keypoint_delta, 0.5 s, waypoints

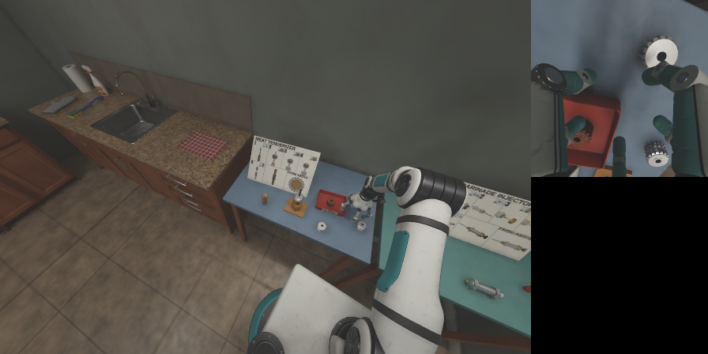R 493 896 462, 0 100 0, -86 0 -50, 91, tips 0 -53 146, 51 -17 146, 31 43 146, -32 43 146, -51 -17 146. Base. Camera 982, 0 79 62, 100 0 0

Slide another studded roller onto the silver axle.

R555508441509500488488498509t500500500i500500500m500500500r500500500l500500500 B500500500
